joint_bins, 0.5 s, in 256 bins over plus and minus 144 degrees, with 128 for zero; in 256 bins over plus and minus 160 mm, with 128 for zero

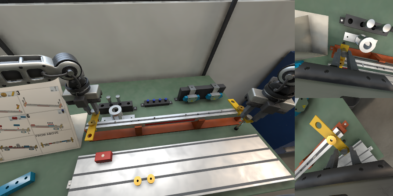R joints 70 92 -82 108 -93 78 46, 339 -460 112, 1 0 -100, -50 -87 0, 33. L joints 96 44 -107 105 -89 76 -119, 435 178 125, 1 0 -100, 0 -100 0, 19. Torso joints 447. Base. Head -7 46. Camera 120 -10 501, 69 -8 -72, -12 -99 0

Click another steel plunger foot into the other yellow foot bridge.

128 128 128 128 128 127 128 77 126 127 127 127 126 126 128 0 132 128 128 128 128 128
